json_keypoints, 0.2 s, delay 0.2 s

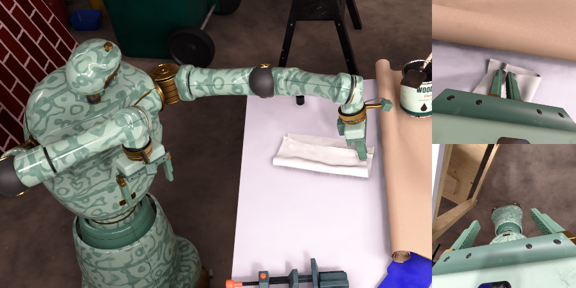R 471 -53 1056, 0 0 -100, 0 -100 0, 110. L 698 465 968, 17 10 -98, 64 -77 3, 10. Camera 1563 -523 2188, -64 40 -66, 62 77 -13
{"right": {"points": [471.3, -52.5, 1175.9, 471.3, 12.4, 1055.8, 471.4, -117.6, 1056.0]}, "left": {"points": [677.8, 452.7, 1086.1, 707.3, 453.2, 968.8, 687.9, 476.6, 967.9]}}

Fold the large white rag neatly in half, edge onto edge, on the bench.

{"right": {"points": [472.1, -52.7, 1175.7, 472.0, 12.2, 1055.6, 472.0, -117.8, 1055.8]}, "left": {"points": [684.5, 447.2, 1083.5, 711.2, 449.8, 965.9, 695.8, 468.3, 965.3]}}
